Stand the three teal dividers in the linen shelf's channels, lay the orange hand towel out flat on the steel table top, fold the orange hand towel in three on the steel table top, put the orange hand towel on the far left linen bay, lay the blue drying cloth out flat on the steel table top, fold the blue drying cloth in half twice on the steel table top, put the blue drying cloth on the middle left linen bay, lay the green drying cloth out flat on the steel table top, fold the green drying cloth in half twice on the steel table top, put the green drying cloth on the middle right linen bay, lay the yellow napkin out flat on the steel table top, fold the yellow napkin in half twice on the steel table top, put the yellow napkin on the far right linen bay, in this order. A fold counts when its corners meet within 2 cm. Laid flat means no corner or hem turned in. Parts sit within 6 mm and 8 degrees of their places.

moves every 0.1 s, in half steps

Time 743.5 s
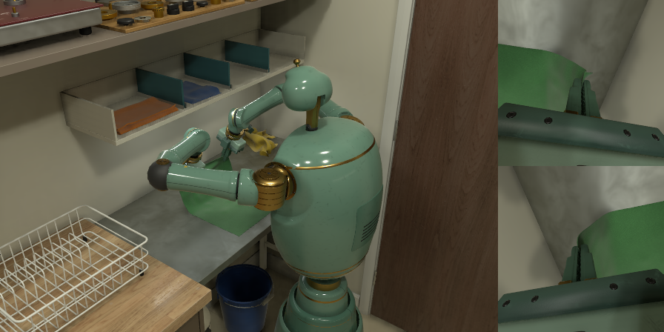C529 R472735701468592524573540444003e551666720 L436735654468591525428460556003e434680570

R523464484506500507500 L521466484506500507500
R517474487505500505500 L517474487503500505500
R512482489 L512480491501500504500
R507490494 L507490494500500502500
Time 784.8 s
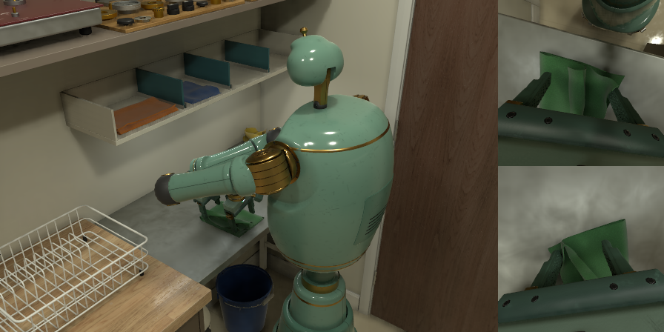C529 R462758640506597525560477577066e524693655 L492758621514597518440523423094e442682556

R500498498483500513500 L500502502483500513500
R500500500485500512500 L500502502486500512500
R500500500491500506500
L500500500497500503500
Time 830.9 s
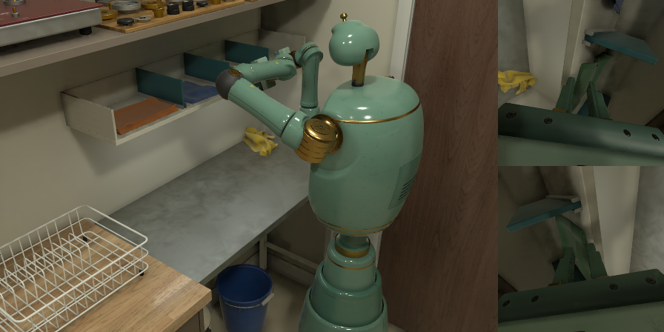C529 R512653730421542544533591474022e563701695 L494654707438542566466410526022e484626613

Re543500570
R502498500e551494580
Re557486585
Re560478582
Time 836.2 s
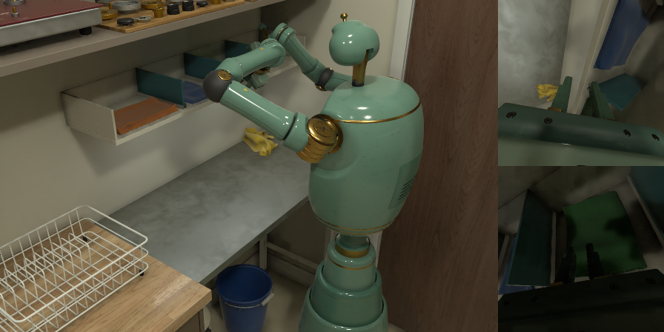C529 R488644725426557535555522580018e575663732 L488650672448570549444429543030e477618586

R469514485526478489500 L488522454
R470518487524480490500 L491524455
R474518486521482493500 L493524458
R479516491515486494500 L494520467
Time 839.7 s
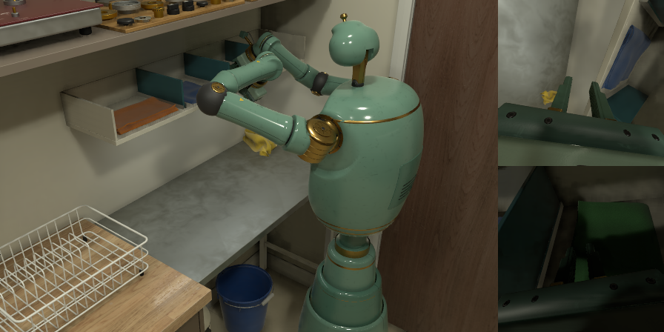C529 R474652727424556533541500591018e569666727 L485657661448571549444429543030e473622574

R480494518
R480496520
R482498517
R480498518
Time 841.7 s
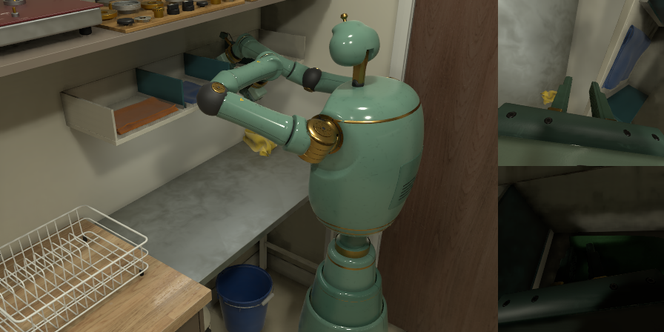C529 R455656741424556534541500591018e561659719 L486657661448571549444429543030e473622574

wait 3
R500500500
R502494500
R504488499
R508480498
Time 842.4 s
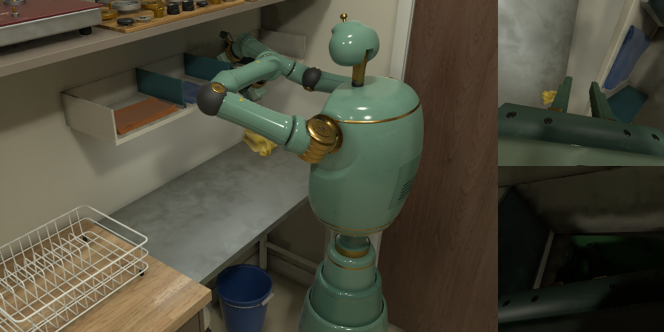C529 R455655741424556534541500591018e561658719 L485657661449571548444429543030e473622574

R511476495
R513476495
R515476494
R517476496
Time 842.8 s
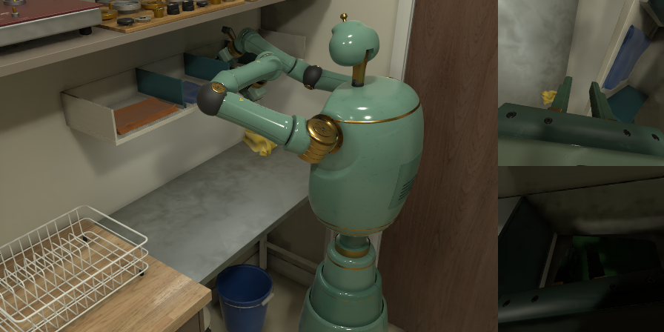C529 R458650740424556534541500591018e561656720 L485657661449571549444429543030e473622574

R521478493
R522480490
R522482488
R522486488
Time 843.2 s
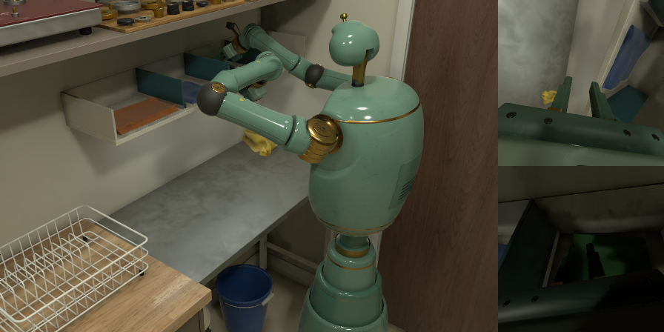C529 R462645738424556534541500591018e563656722 L485657661449571549444429543030e473622574

R524488490
R522490490
R516492492
R511496495
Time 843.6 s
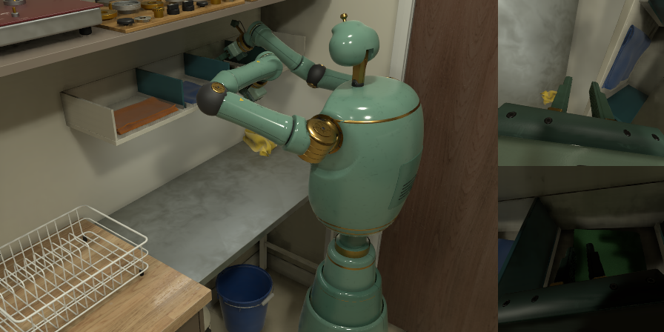C529 R467643736424556534541500591018e565657724 L485657661449571549444429543030e473622574

R505498497
hold
hold
R508498498
R517498496
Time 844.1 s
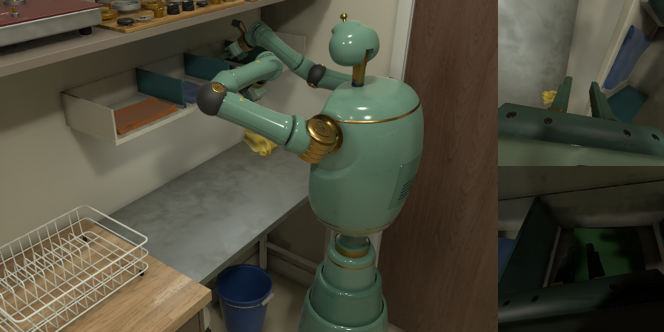C529 R468643736424556534541500591018e566657725 L485657661449571549444429543030e473622574

R528498495
R534496495
R537494493
R539494492
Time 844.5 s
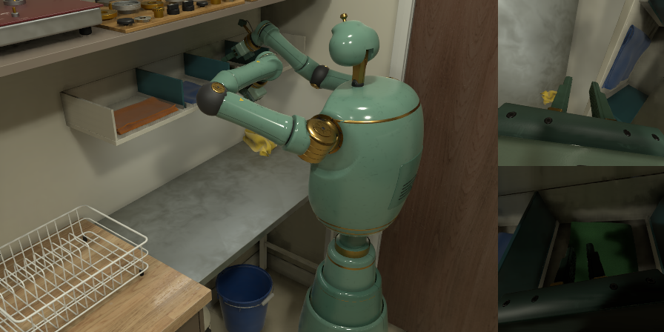C529 R475642735424556534541500591018e570659728 L485657661449571549444429543030e473622574

R543496491
R546498492
R546496492e522512515
R544496493
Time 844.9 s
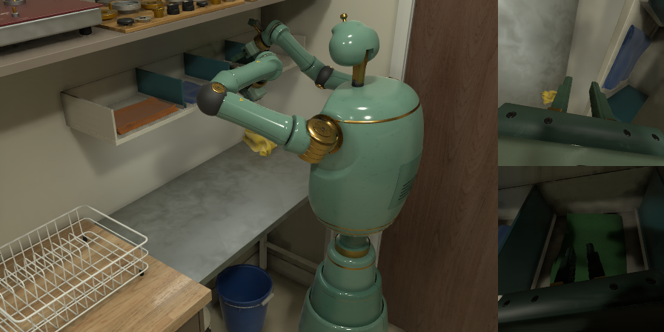C529 R483642733424556534541500591018e575661732 L485657661449571549444429543030e473623574

R540496494
R536496495
R528498495
R520500497
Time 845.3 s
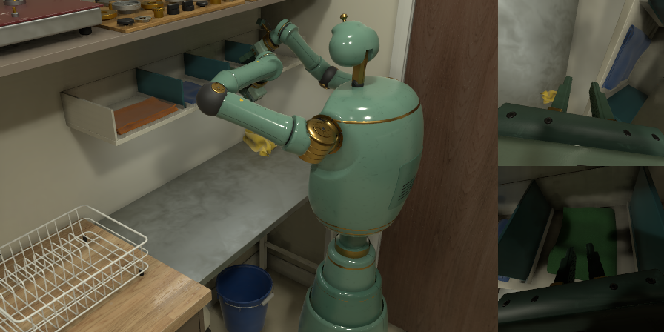C529 R491641732424556534541500591018e580662735 L485657661449571549444429543030e473623574

R510500498
hold
hold
hold
R502498500
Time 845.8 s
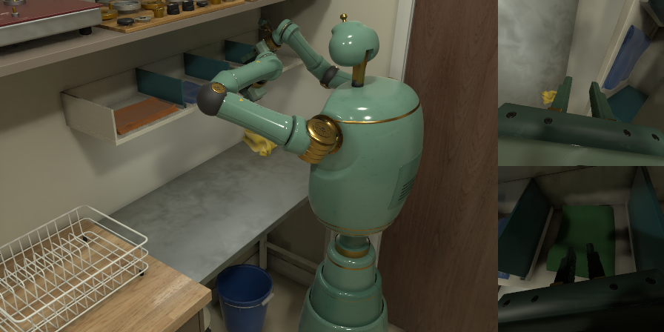C529 R493641732424556534541500591018e581662735 L485657661449571549444429543030e473623574

R504498501 B500501500
R505498503 B501502500
R507500504 B501504500
R508500508 B501506500
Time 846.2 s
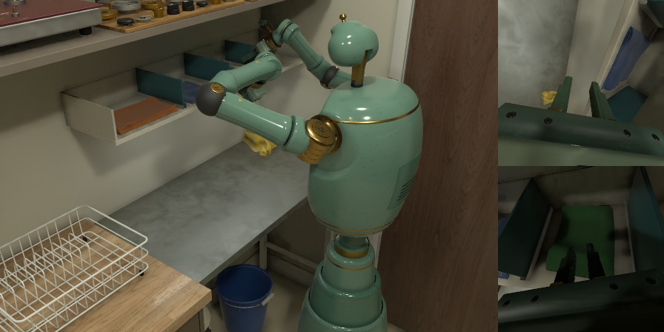C529 R493641732424556534541500591018e581662735 L484657660449571548444429543030e473623573

R511498510 B501508500
R515498511 B501510500
R518500514 B501511500
R519500518 B502512500
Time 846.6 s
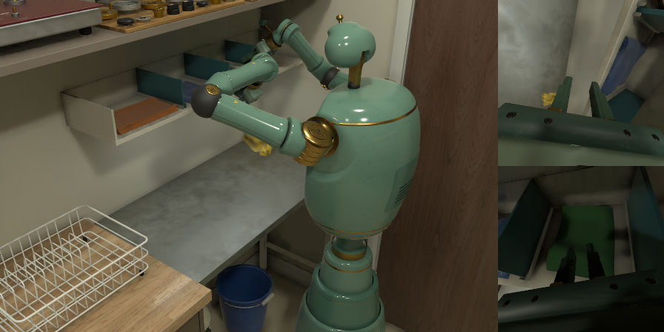C529 R493641732424556534541500591018e581662734 L481657657449571549444429543030e470623571

R519500518 B502513500
R521500519 B502514500
R523498519 B502516500
R523498519 B502516500
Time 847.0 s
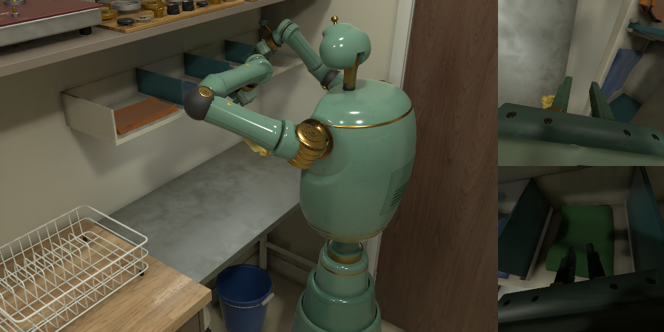C529 R493641732424556534541500591018e581663732 L477657652449571549444429543030e465623566

R523498519 B502516500
R525500525 B502516500
R524500523 B502516500
R524500523 B502516500
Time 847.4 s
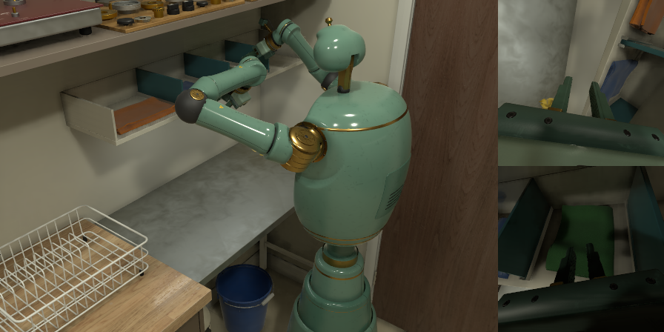C529 R493641732424556533541500591018e581664729 L472657647449571549444429543030e460623561

R521498519e517508504 B502515500
R521498517e515508502 B502514501
R521500517 B502513500
R519500518 B502512500
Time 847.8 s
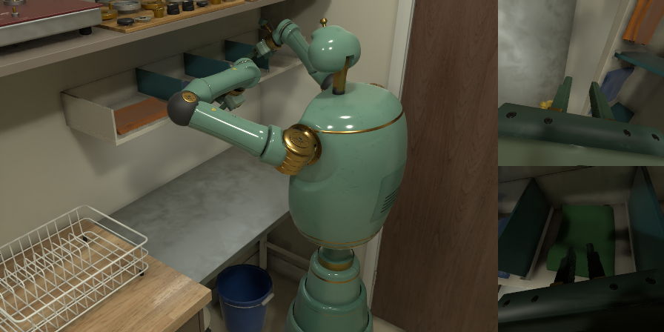C529 R493641732424556533541500591018e581665725 L467657643449571549444429543030e456622557

R519498516 B502511500
R516498513 B501510500
R511500510 B501508500
R510500508 B501506500
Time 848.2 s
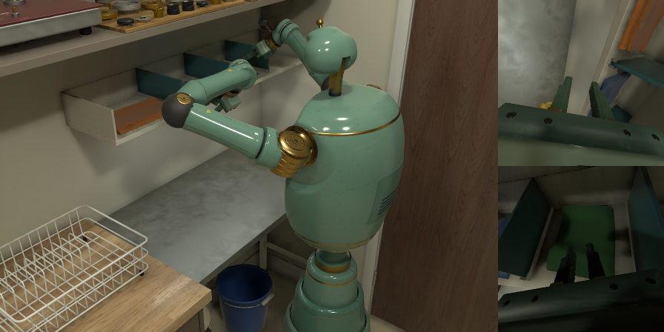C529 R493641732424556534541500591018e581665723 L464657640449571549444429543030e452622554

R508500506 B501505500
hold
R502498500
hold
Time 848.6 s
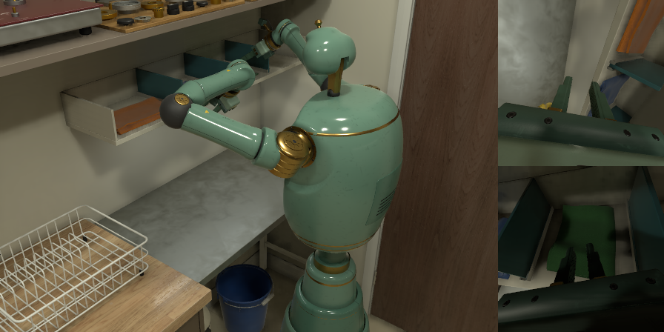C529 R493641732424556533541500591018e580666722 L463657640449571549444429543030e452622553

hold
hold
hold
R516500490500502500500 L502508500500500498505
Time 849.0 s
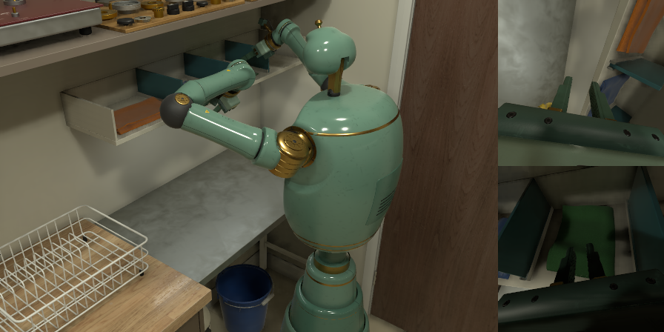C529 R493641732424556533541500591018e581665722 L463657640448571548444429543030e452622553

R534500479500504498500 L506518499497500497500
R552502470500506498500 L512530499495500497500
R563502463500508498500 L514538498495500495504
R567506464499510496500 L514546498494500493500
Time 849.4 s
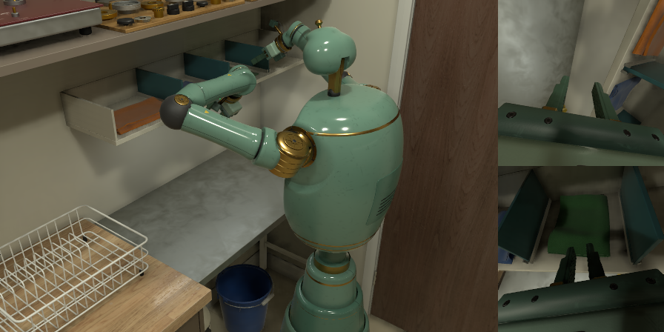C529 R505642725427557538546500589018e589663724 L466664640451574546441433546039e451624555

R566510467497510495500 L514552498492498492500
R558518475496512493500 L516554500492498492500
R548532486494514491500 L521554501492500492500
R541556492494514491500 L523554500491500490500
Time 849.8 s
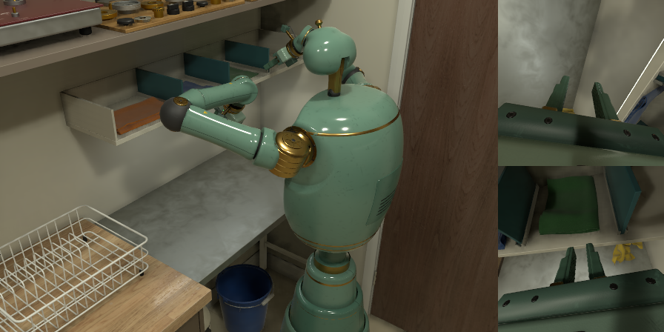C529 R517647720433561543554500584018e601659725 L470676640456580541437440549039e450628560

R536578497493514489500e542522495 L522554498491500490504
R533592502491516490500 L523556500490500492500
R532598504491516490500 L523558500490498492500
R527594510493514489500 L521556503491498490497
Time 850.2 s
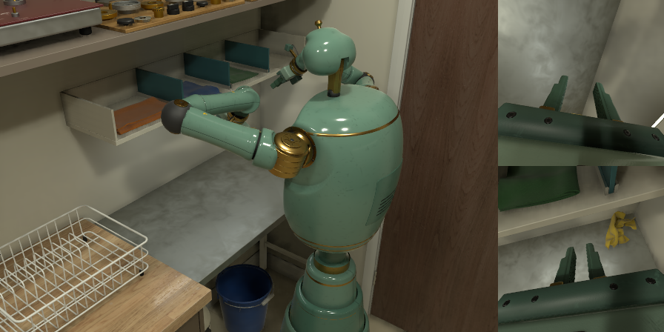C529 R524668721443568546563500577018e611665723 L474689640461585534433448552043e449632566

R522588513493512489500 L519554503493500489500
R519584516491512490500 L517552504494500491500
R517584518489512490500 L516550504492500494500
R515584525489510490500 L517550504492500494500
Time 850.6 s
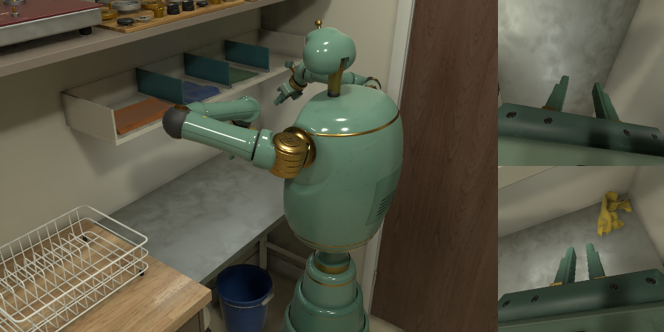C529 R527687725452575546570501571018e618669721 L478701641466589529430455555040e449638571

R511582528491510490500 L516548506494500493500
R509580527491510490500 L514548507494500493500
R509582527492510492500 L514550505494500493500
R507578529492510492500 L514548507494500493500e503540520
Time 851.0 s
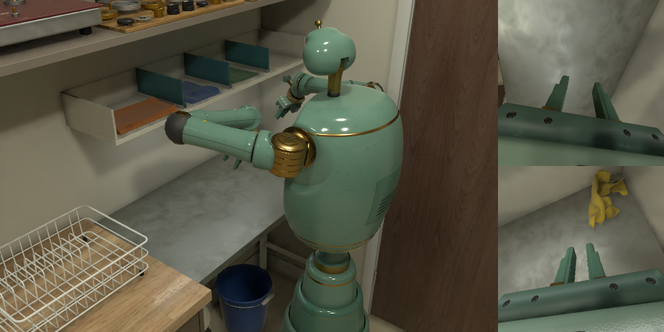C529 R529705732461581544575500566018e620674719 L481712643471592525427462557040e449645576

R506576533489508490500e498530490 L514546507492500494500
R501572535490508492500e490532492 L514546507494498493500
R497572538490508492500 L514546507494498493500
R491568544490508492500 L515544509494500493500
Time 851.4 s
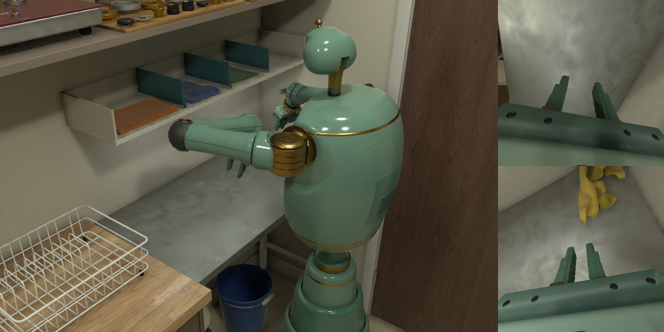C529 R529721740470587539579500561018e618680718 L484722645475595520425468558040e450653581

R486564549490508494500 L515542509497500495500
R483556548492506494500 L512538507497500495500
R484548543492506494500 L512532505497500495500
R484536535495506495500 L509524504497500497500
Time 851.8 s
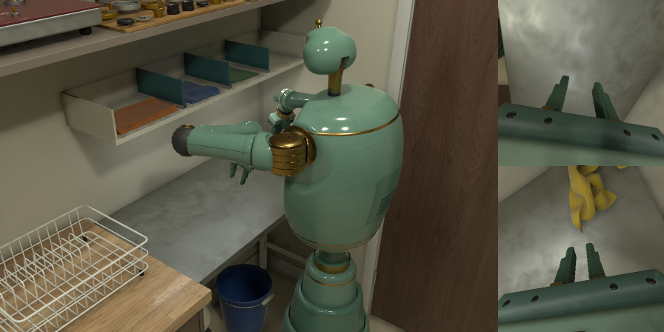C529 R526733750476591534582500557018e611686717 L487730646479596517424473559040e452659584

R488526526497504497500 L507518504498500499500
R493512514 L505508503
hold
R500496500500500502500
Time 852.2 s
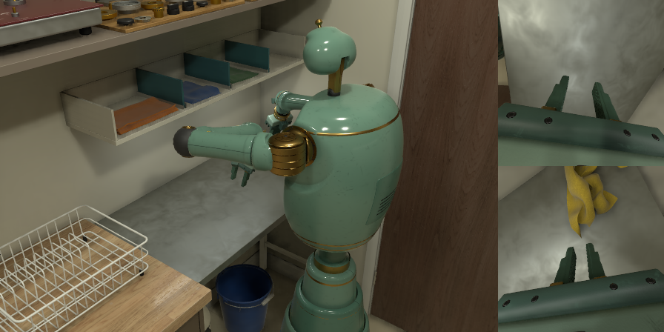C529 R524736753478591534583499556018e607688717 L487732647479596516424474559040e453660585

hold
hold
hold
hold
R499504502500500500503 L498502492500500498500
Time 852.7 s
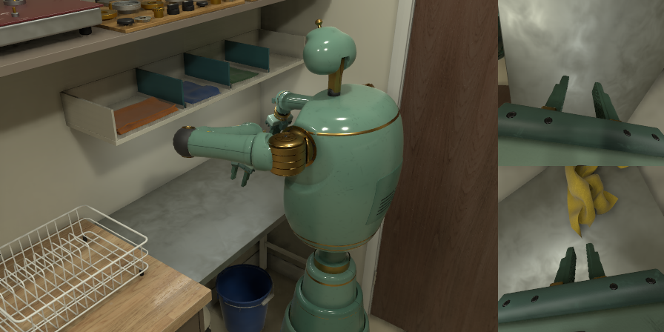C529 R524736753477591534583500556018e607688717 L487732647479597516424474559040e453660585

R496508507500500498495 L496504485497500497500
R493514512498500499500 L495506479497500495500
R492520517498500499496 L493508473494500493500
R493524520498500499500 L492512467494500493500
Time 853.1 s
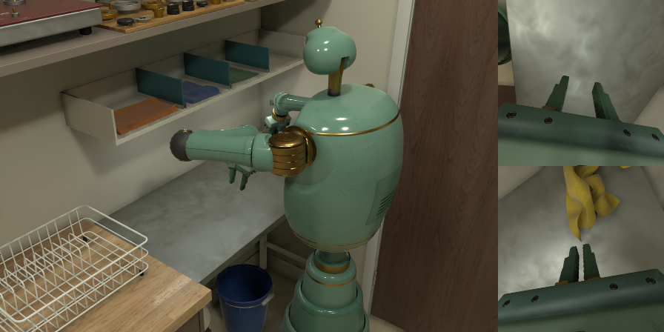C529 R522740756478592532583500556009e604689716 L486733642484598513423479560040e451661581

R493526522498500499500 L489512464494500493500
R491528523498500499500 L489512464494500491500
R491528523498500499491 L488510462494500491500
R493526520497500497500 L489512466494500493500
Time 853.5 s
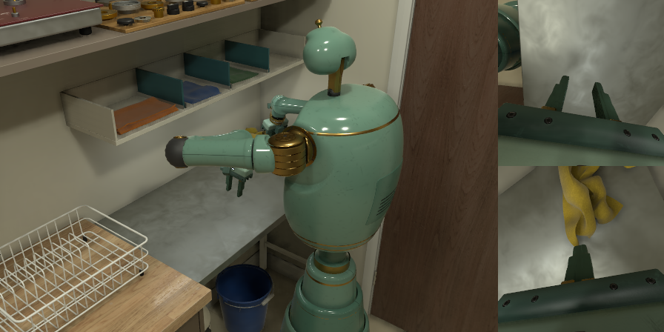C529 R521746761480593530583500556000e599691716 L483736634489599509422486561040e448663573

R494522518498500499500 L490512469494500493500
R496516516498500499500 L492510477495500495500
R496510509 L494506485497500497500
R497506505 L498502490
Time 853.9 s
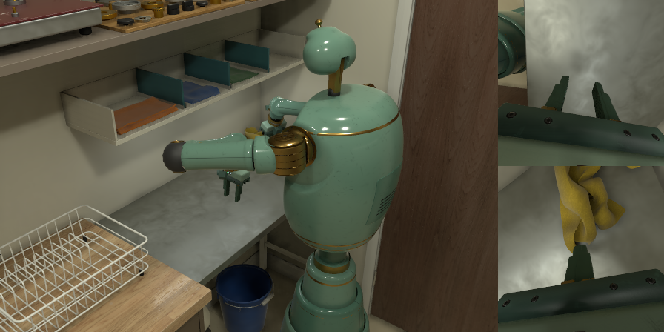C529 R520750764481594528583500556000e594692715 L482738629493600506421491561040e447664568

hold
hold
R502498500 L500500500
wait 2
R497502495
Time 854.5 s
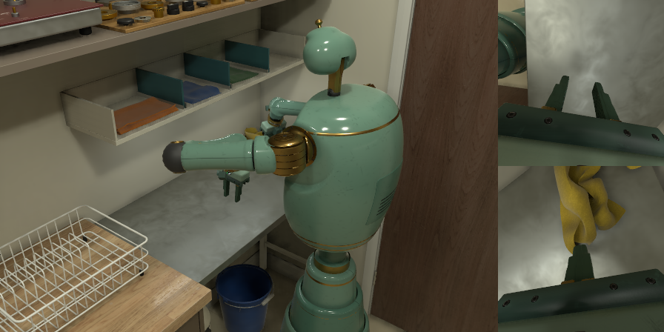C529 R519750764481594528583500556000e594692715 L482738629493600506421491561040e447664568

R494506491498498499500
R489510488
R486514487495498497500
R486518487495496495500
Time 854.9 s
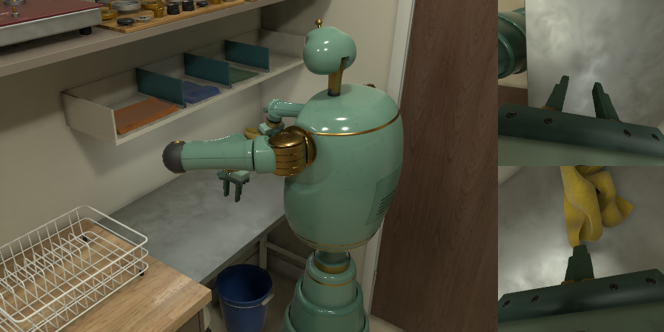C529 R517752762482595526582500557000e591693714 L482738629493600506421491561040e447664568

R486520487495496497500
R491520488495496497500
R494522491495496497500
R495522497497498497500
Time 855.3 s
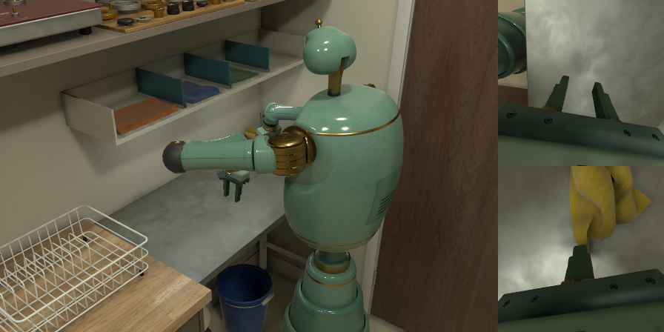C529 R515757760484596522580500560000e587695713 L482738629493600506421491561040e447664568

R498522499
R498522500
R500522502
R500516502
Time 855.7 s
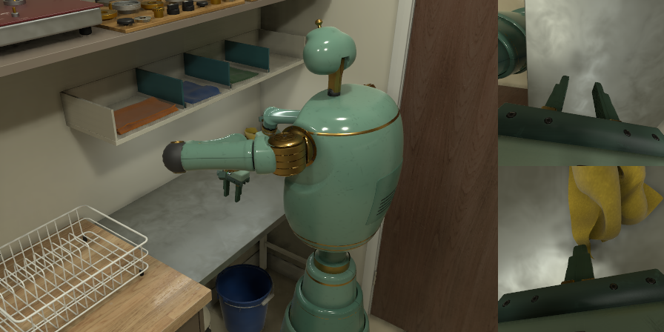C529 R514762760485597521580500560000e584696712 L482738629493600506421491561040e447664568

R500510502
R500506500500500500500
hold
hold
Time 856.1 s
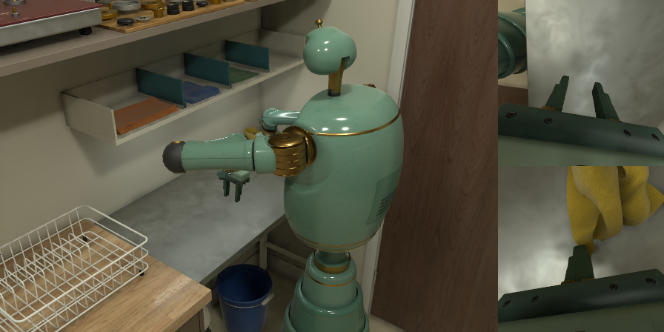C529 R514763760485597521580500560000e583696711 L482738629493600506421491561040e447664568

R499504494
R495506489
R493506481500502500500
R491506473
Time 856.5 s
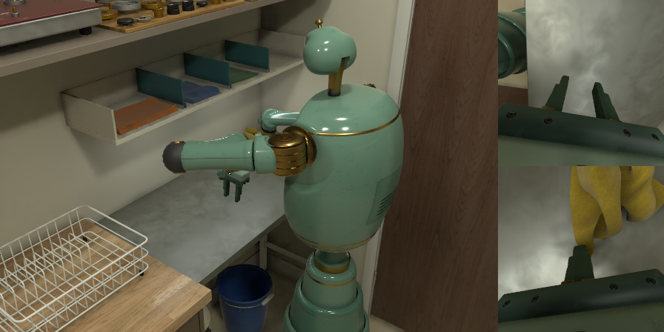C529 R513763757485596522580499560000e583697711 L482738629493600506421491561040e447664568

R490506469498504500500
R490506468
R489506466498504500500
R491506465
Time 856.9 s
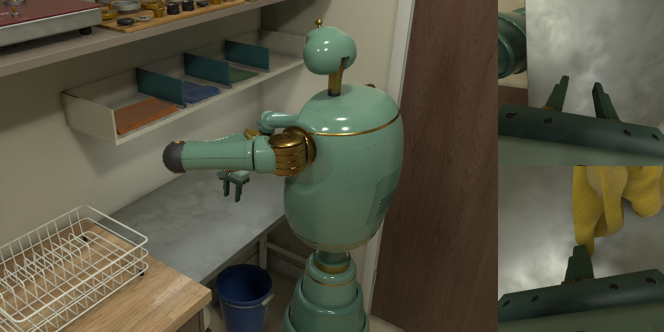C529 R511763751485596522582500557000e584698710 L482738629493600506421491561040e447664568

R491506465500504500500
R493506465
R493506465498504499500
R495508464498506499500
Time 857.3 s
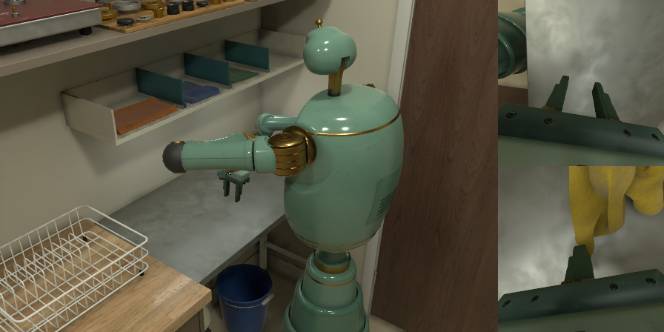C529 R509763744486596522584499555000e585700709 L482738629493600506421491561040e447664568

R495508464498506500500
R494508462498504500500
R497508464498504500500
R499508463498504500500
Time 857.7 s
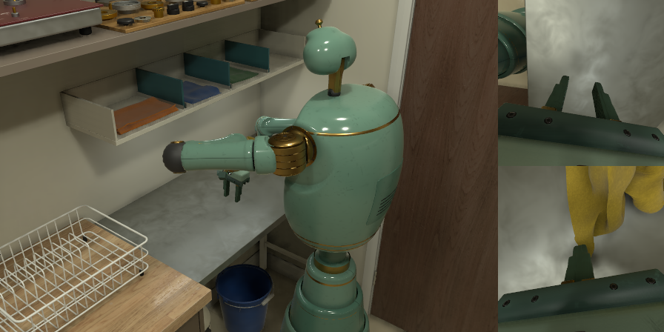C529 R508763737486596523586500552000e585701708 L482738629493600506421491561040e447664568

R501508463500506498500
R503508462500506498500
R503508462498504500500
R505508464498504500500
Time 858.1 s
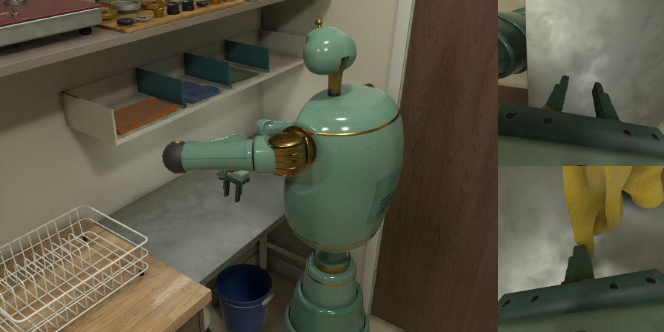C529 R508763730487596524587500549000e587703707 L482738629493600506421491561040e447664568

R506508466498506499500
R505506470
R502506475498504500500
R504506483
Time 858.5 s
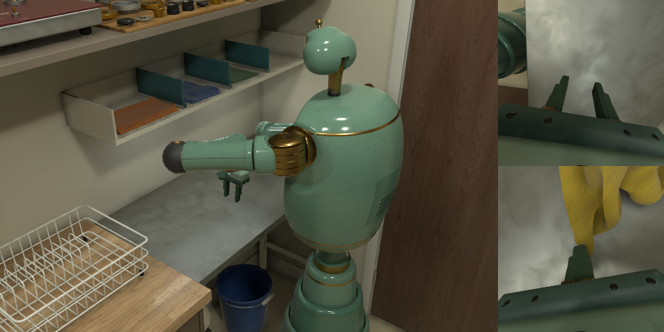C529 R509763724488596524589500546000e588704706 L482738629493600506421491561040e447664568

R503506489
hold
hold
R498506490498502499500 L497498497
R491506482500506498500 L494498493
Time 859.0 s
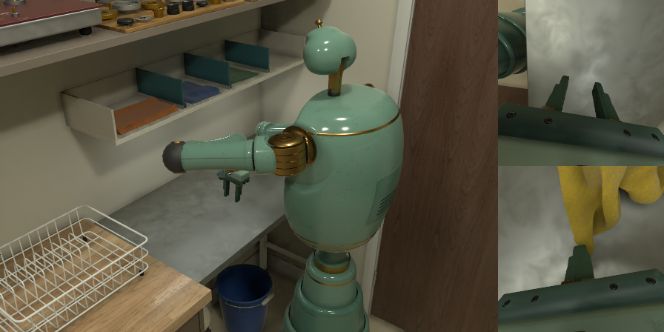C529 R509763723488597523589500545000e587705706 L482738629493600506421491561040e447664567

R486506470500508500500 L491498488
R482506463498510500500 L486496485
R481506457498512500500 L485496483
R478506454500514500500 L485496481
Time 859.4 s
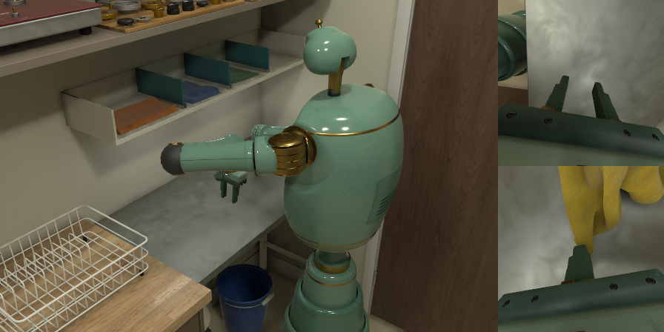C529 R505763716490597524592500538000e583706703 L479737626493600506421491561040e446663563

R476506455500514500500 L484496479
R476506455500514500500 L482498478
R476506455498514500500 L484498479
R476506455498514500500 L486498479
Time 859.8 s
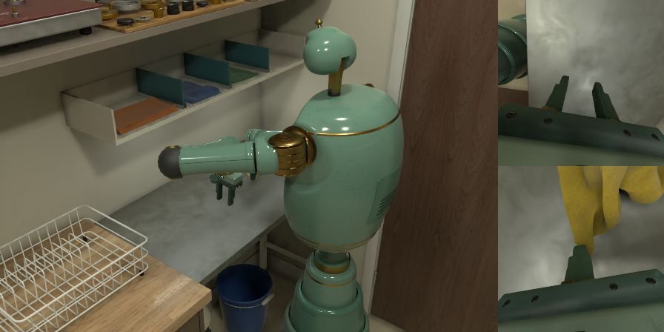C529 R500763707492596525596500529000e576709699 L476737621493600506421491561040e445663557

R475504457500514500500 L484498479
R471504458500514500500 L484500479
R469506458500516500500 L484502479
R471506460500516500500 L482502480
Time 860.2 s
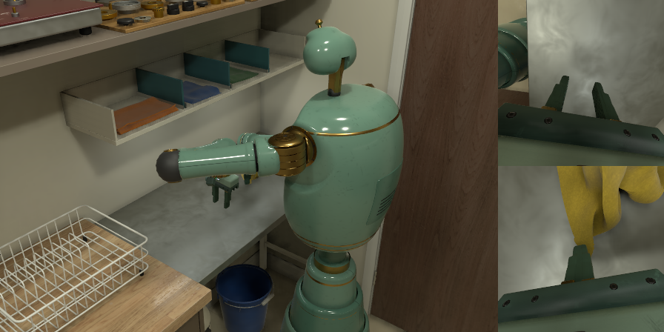C529 R494763698495596526598500518000e568710693 L472737617493600506421491561040e445662551

R471506458498514500500 L481502482
R471508458498514500500 L481502482
R469506458500514500500 L481502482
R468506457500514500500 L479502483
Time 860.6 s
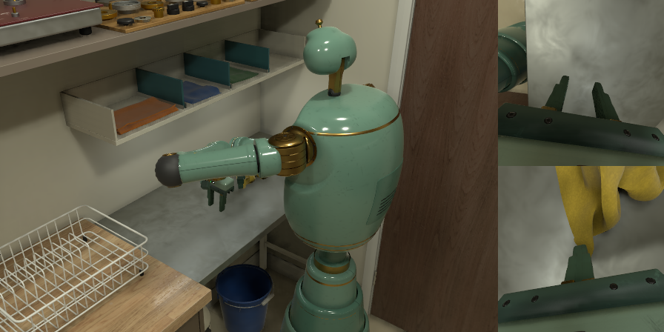C529 R488763691498596526600500509000e560711686 L469737613493600506421491561040e445662545

R469506458500514500500 L478502485
R469506460498514500500 L480502487
R469506460498514500500 L480502487
R469506458500514500500 L480502487
